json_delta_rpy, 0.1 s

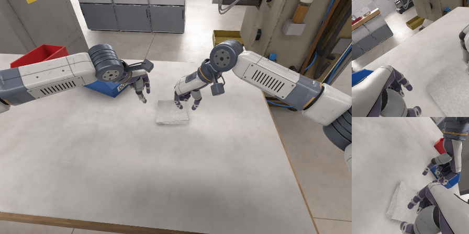R 569 2 69, 9 -6 -99, 8 100 -6, 17, tips 15 24 125, 15 69 126, 6 44 74, -10 40 66, -21 39 59. L 614 156 74, 1 -18 -98, -100 8 -2, 22, tips 15 -21 124, 15 -72 125, 7 -43 74, -10 -40 65, -22 -39 59. Base. Camera 129 7 489, 68 5 -73, 8 -100 0

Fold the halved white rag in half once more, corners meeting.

{"right": {"position": {"x": -4.2, "y": -4.5, "z": -2.6}, "rotation": {"roll": -0.4, "pitch": -5.1, "yaw": 1.8}, "grip": 0.17}, "left": {"position": {"x": 3.0, "y": -8.8, "z": -1.4}, "rotation": {"roll": 0.1, "pitch": 1.8, "yaw": 4.8}}}
